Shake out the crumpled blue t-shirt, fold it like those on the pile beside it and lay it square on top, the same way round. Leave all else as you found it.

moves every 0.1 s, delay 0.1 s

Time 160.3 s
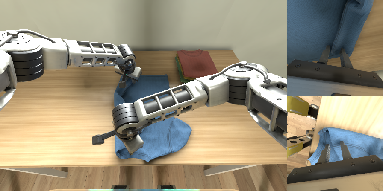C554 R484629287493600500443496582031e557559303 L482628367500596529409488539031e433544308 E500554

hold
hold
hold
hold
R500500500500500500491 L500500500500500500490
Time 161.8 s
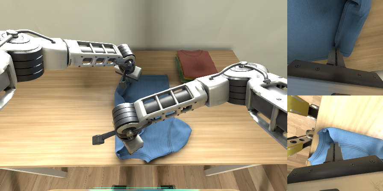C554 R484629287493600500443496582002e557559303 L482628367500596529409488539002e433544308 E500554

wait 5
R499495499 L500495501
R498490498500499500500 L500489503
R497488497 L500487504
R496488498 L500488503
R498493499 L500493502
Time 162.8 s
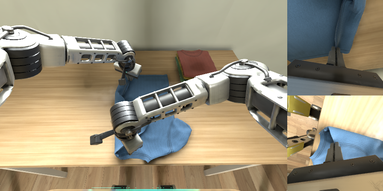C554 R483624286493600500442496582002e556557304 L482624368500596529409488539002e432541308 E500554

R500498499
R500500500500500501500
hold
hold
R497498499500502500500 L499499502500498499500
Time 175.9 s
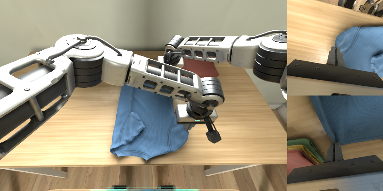C554 R527624374501596529400501500003e570543307 L538616299504600500400504500003e466542305 E500554

R493490500 L486481499
R493491500 L484483499499500498500
R492493500501500500500 L483485500500500497500
R490494500 L480486499500500497500
R489494499501499500500 L477487499500500497500
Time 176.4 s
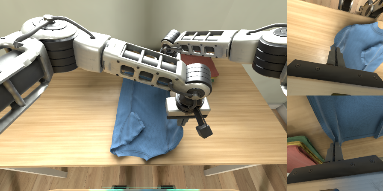C554 R523619374501596530400501500003e568541308 L530607299509600500400509500003e456538308 E500554

R487494500 L474489499499500497500
R487495500501500500500 L473490498499500497500
R487497500 L472492498500500497500
R487498499501500500500 L473494499500500497500
R487499499502500500500 L473497498500500497500
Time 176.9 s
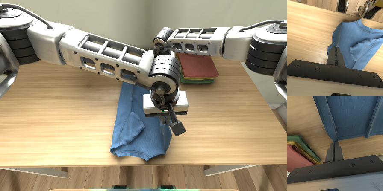C554 R515617374501595531400501500003e564540309 L514601298516599500401516500003e435533310 E500554

R487500500 L474500498500500497500
R487502499501500500500 L473504499500500497500
R488503499501500500500 L473507499499500497500
R487504499 L473509499500500496500
R487505500501500501500 L474511499500500496500
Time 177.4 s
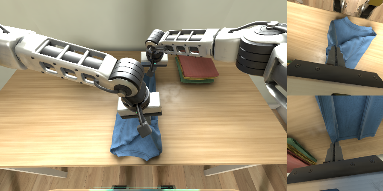C554 R508618373501594533400501500003e558541309 L499603297523597500403523500003e416535305 E500554

R488506500502500500500 L475512499500500497500
R490506500 L477513499500500497500
R490507499501500500500 L480514499500500497500
R492507499 L482515499500500497500
R492508499 L483518499500500497500
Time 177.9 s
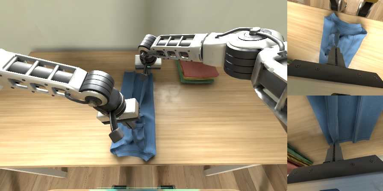C554 R503621373501594535400501500003e552544308 L487611297529596500404529500003e402539297 E500554

R493509500501500500500 L484522499500500497500
R493511500 L486524500500500497500
R495511500501500500500 L488525500500500498500
R496510500 L491521499500500498500
R498508500 L494515499
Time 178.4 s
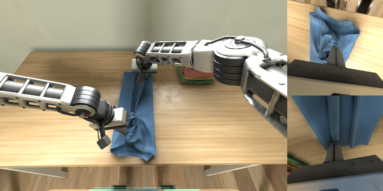C554 R499627373501593537400501500003e547547307 L480623296533594500406533500003e395544290 E500554

R499504500 L497508500500500499500
hold
hold
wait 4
L500499500
hold
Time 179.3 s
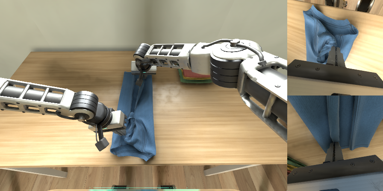C554 R499628373501593537400501500003e547548307 L479625296534594500406534500003e394545289 E500554

hold
hold
R502497500 L502497500
R505494500 L504493500500500501500
R508491501 L507489501
R510490501 L508488501500500501500
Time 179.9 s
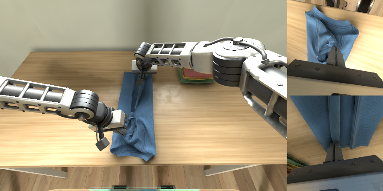C554 R500626373501593537400501500003e549547307 L480624296533594500406533500003e395545290 E500554

R510491500499500501500 L509490500500500501500
R511493501 L508493500500500502500
R512497501 L507496500
R513500501 L506499500
R514501501499500500500 L506502500
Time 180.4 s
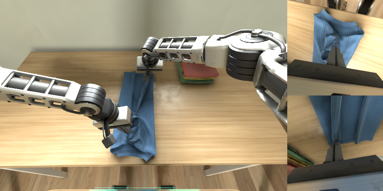C554 R507622373500593536400500500003e557544308 L484619296531595500405531500003e399544294 E500554

R514502501 L505504500
R509504501 L502505500
R501505500 L498506500500500499500
R495506499 L494507500500500498500
R491507499501500500500 L490508500500500498500e490499493
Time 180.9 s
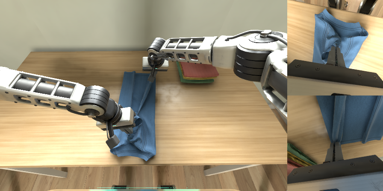C554 R511624374500594535400500500003e558545308 L485621297532595500405532500003e399545293 E500554

R490507500 L489507500500500498500
R491506500501500500500 L491505500
L495503500
hold
R500500500
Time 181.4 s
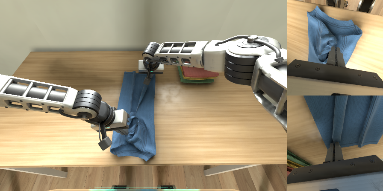C554 R507627373500593536400500500003e555547308 L481624297534594500406534500003e396545291 E500554

hold
hold
hold
L498500500500500499500
L496500500
L494500500500500499500
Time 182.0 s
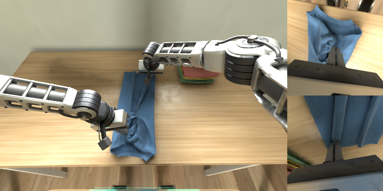C554 R507627373500593536400500500003e555547308 L480624297534594500406534500003e395545290 E500554

L492500501500500498500
L491500502500500498500
L491500501500500498500
L493500501
L495500501500500499500
